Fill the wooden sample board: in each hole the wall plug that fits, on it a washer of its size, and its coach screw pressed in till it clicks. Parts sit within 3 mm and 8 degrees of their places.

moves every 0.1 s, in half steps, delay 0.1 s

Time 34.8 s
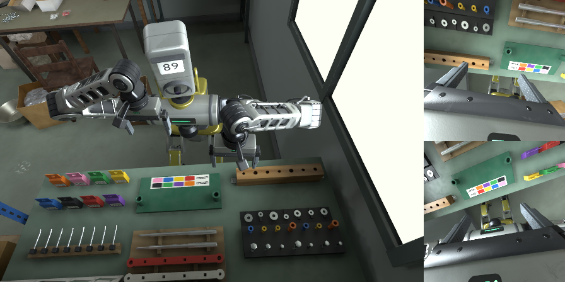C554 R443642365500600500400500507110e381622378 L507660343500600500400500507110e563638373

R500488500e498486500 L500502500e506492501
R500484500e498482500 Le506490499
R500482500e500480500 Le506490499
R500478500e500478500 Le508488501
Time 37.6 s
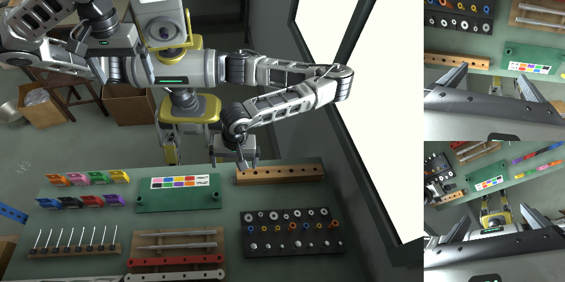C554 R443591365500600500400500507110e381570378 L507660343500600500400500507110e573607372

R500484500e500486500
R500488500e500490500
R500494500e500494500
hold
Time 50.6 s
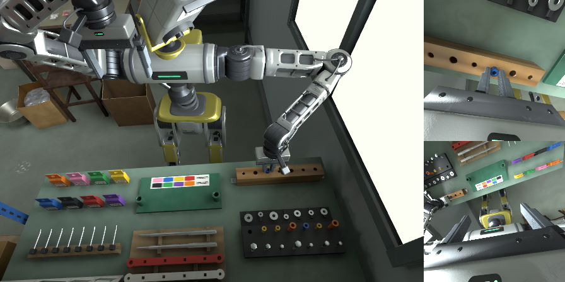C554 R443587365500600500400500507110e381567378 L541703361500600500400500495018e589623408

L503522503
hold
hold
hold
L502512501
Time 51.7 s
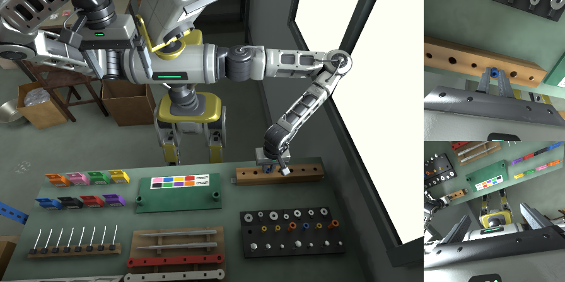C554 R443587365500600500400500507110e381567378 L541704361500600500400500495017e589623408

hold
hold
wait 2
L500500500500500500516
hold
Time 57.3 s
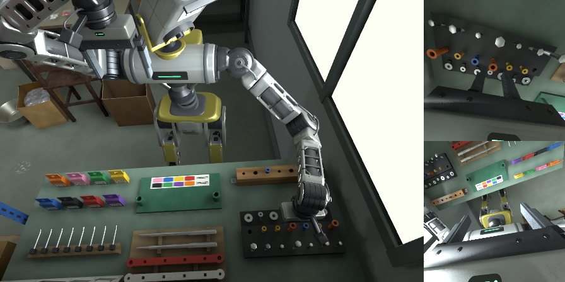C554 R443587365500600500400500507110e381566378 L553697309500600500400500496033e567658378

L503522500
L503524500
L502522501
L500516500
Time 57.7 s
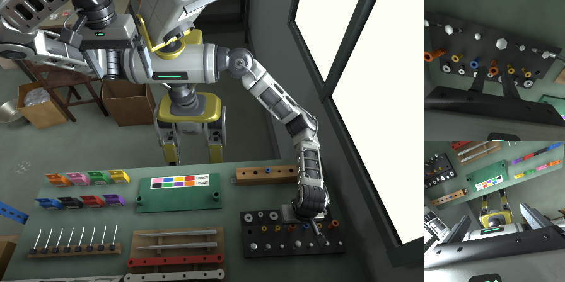C554 R443587365500600500400500507110e381566378 L554701308500600500400500496033e566659378

L500508500
L500504500
hold
hold
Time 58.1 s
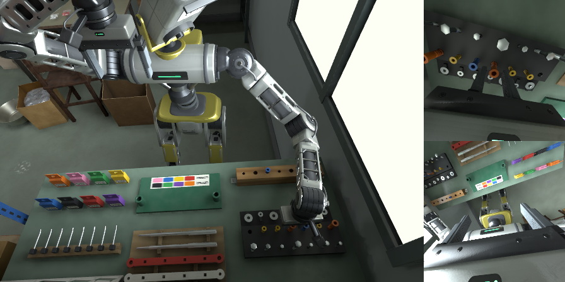C554 R443587365500600500400500507110e381566378 L554704309500600500400500496033e566660379

L500500500500500500467
hold
hold
hold
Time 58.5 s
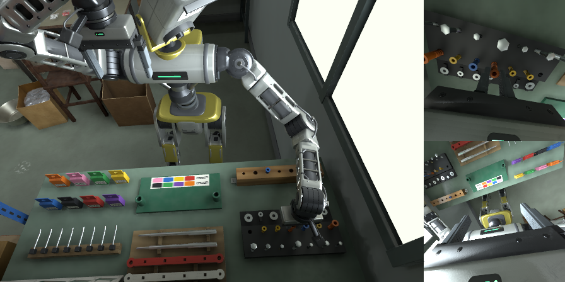C554 R443587365500600500400500507110e381566378 L554704308500600500400500496020e566660379

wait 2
L500492500
L500484500
L500472500
L499460502
L496450507e515476497
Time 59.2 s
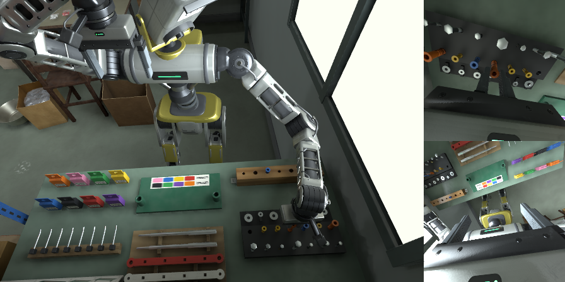C554 R443587365500600500400500507110e381566378 L554700309500600500400500496020e566659378

L491444516e529462503
L482454537e537460518
L470468556e542462533
L464484567e542462541
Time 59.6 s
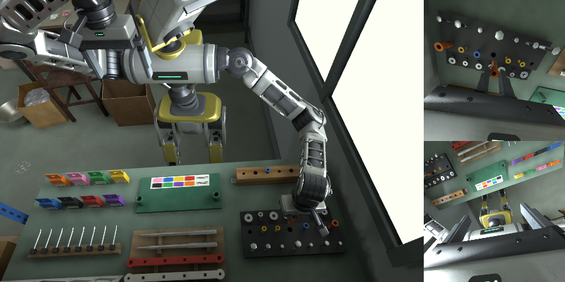C554 R443587365500600500400500507110e381566378 L552689313501600500400501496020e572652380

L462494570e536468541
L462498570
L463498571
L463496571
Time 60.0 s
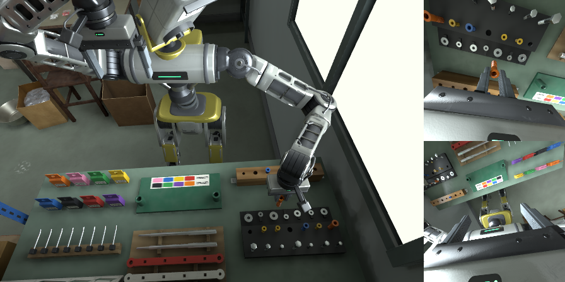C554 R443587365500600500400500507110e381566378 L544687328501600500400501496020e580645389

L462496570
L463496571
L467498572
L473502569
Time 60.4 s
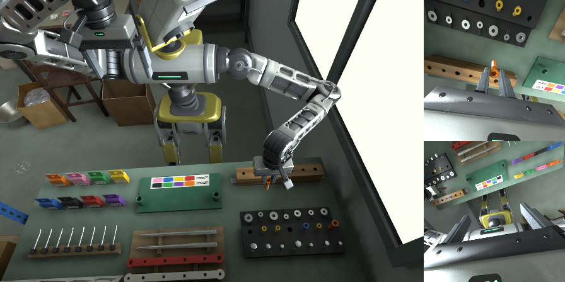C554 R443587365500600500400500507110e381566378 L535686345501600500400501496020e585639397

L481502560
L485502548
L490504536
L494504526
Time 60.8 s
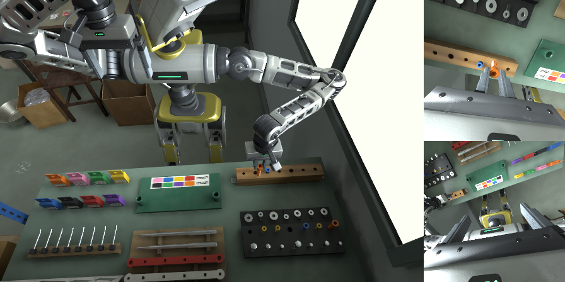C554 R443587365500600500400500507110e381566378 L531686357500600500400500496020e587634401

L497502516
L499500507
hold
L498500499499500502500
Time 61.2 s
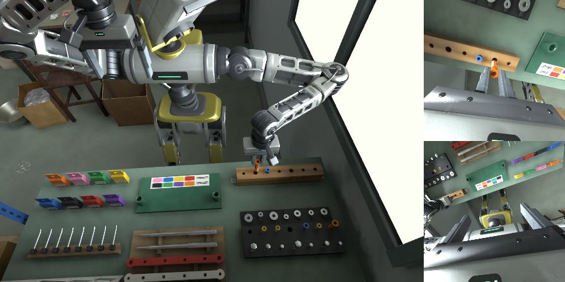C554 R443587365500600500400500507110e381566378 L530687361500600500400500496020e588630403

hold
hold
hold
L500504500
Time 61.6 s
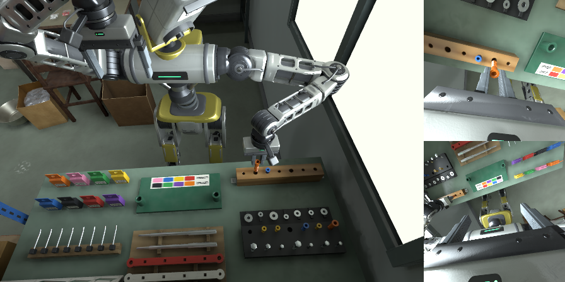C554 R443587365500600500400500507110e381566378 L530687360500600500400500496020e588630403

L500508500
L500510500
L500510500
L500512500
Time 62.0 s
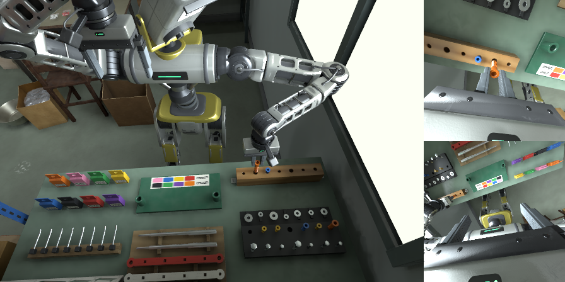C554 R443587365500600500400500507110e381566378 L530689360500600500400500496020e588631403

L500512500
L500510500
L500510500
L500510500
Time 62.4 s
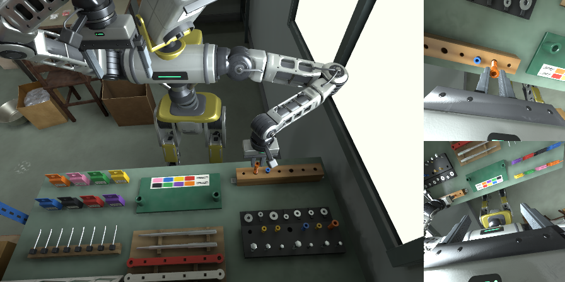C554 R443587365500600500400500507110e381566378 L530691360500600500400500496020e588631403

L500510500
L500512500
L500512500
L500510500
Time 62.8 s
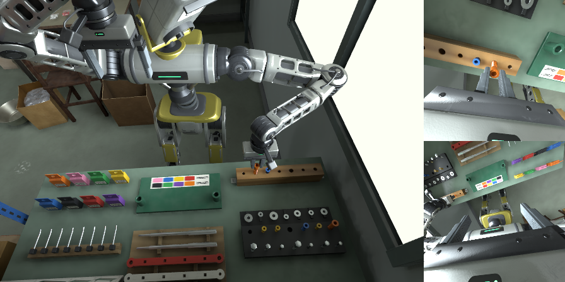C554 R443587365500600500400500507110e381566378 L529694360500600500400500496020e588632403

L500510500
L500510500
L500510500
L500510500
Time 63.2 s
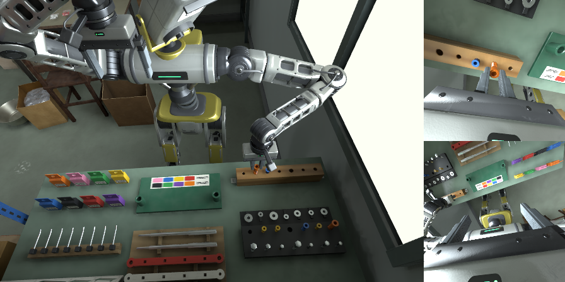C554 R443587365500600500400500507110e381566378 L529696360500600500400500496020e587634403

L500510500
L500510500
L500510500
L500512500
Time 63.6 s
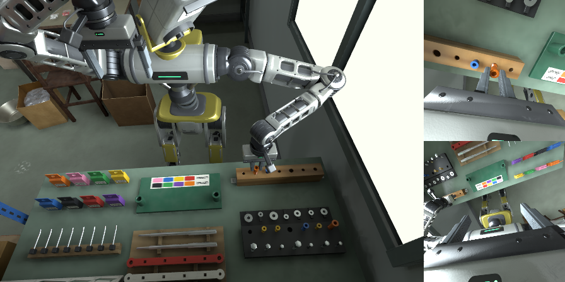C554 R443587365500600500400500507110e381566378 L529698360500600500400500496020e587635403

L500512500
L500510500
L500510500
L500510500
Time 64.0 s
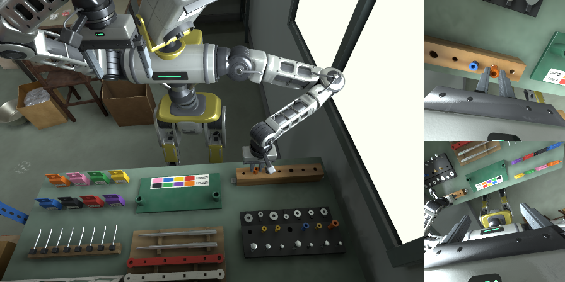C554 R443587365500600500400500507110e381566378 L529700360500600500400500496020e587636403

L500510500
L500510500
L500510500
hold
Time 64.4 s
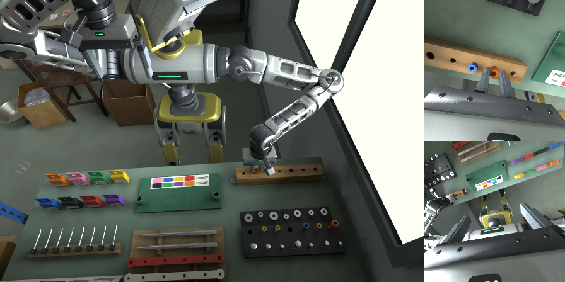C554 R443587365500600500400500507110e381566378 L529703360500600500400500496020e587637403

L500500500
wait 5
L500500500500500500514
L500500500500500500512
hold
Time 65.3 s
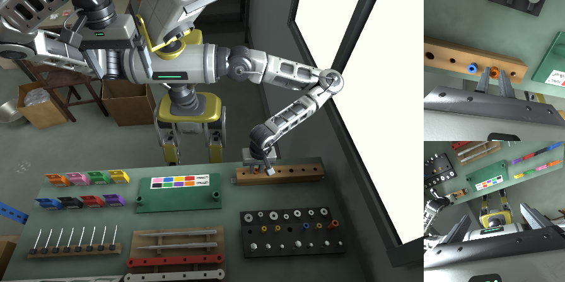C554 R443587365500600500400500507110e381566378 L529703360500600500400500496034e587637403

hold
hold
L500494500
L500484500
L501474490
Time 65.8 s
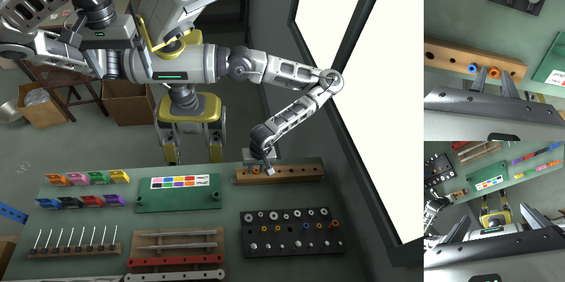C554 R443587365500600500400500507110e381566378 L529702360500600500400500496032e587637403

L503468479
L501474459
L501486440
L502494430
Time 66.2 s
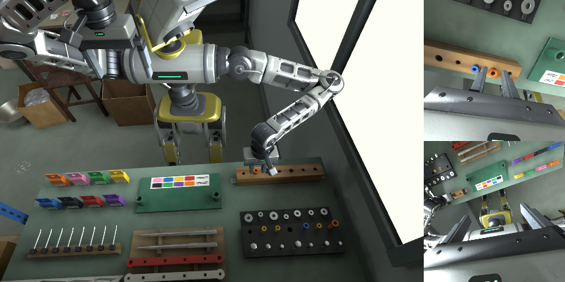C554 R443587365500600500400500507110e381566378 L530696355500600500400500496032e586639401

L503500429
L502502430
L502500430
L501500428
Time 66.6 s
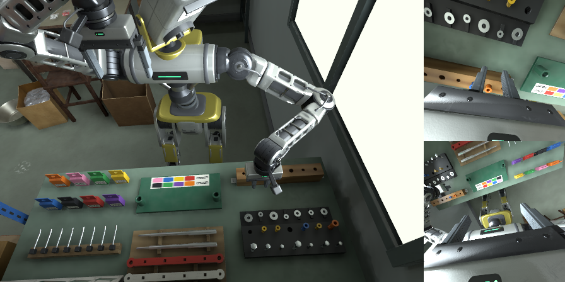C554 R443587365500600500400500507110e381566378 L530696338499600500400499496032e578651390

L501500428
L501500428
L501502428
L502512430
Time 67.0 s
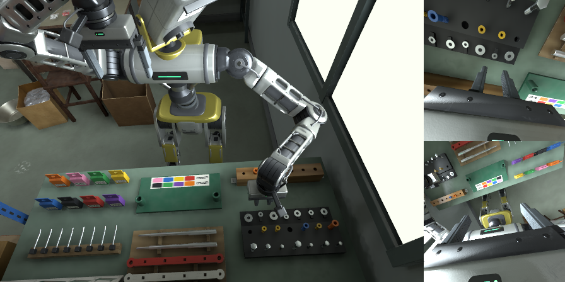C554 R443587365500600500400500507110e381566378 L531696324499600500400499496032e572654382

L503522434
L503528450
L502532467
L501526480498500499500
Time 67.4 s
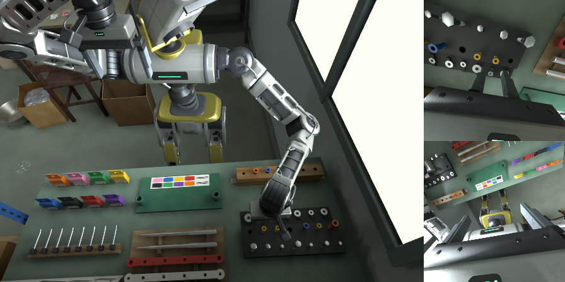C554 R443587365500600500400500507110e381566378 L531700310499600501400499496032e565656373

L501518490
L501508496
L500504500500500500500
L500500500
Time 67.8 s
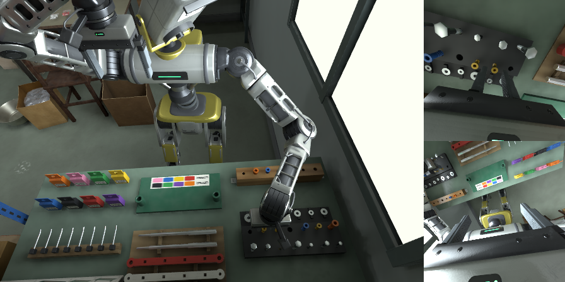C554 R443587365500600500400500507110e381566378 L531704307500600500400500496032e563657372

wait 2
L499504502
L499508502
L499516502
L499520502
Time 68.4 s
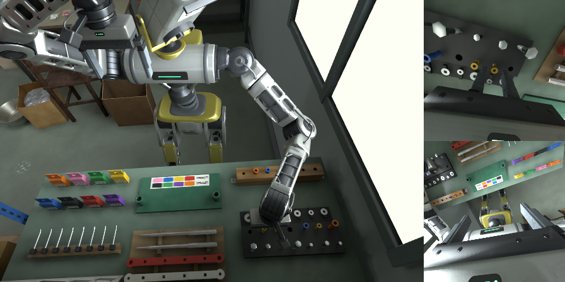C554 R443587365500600500400500507110e381566378 L531705308500600500400500496032e563658372

L499518502
L500512500
hold
hold
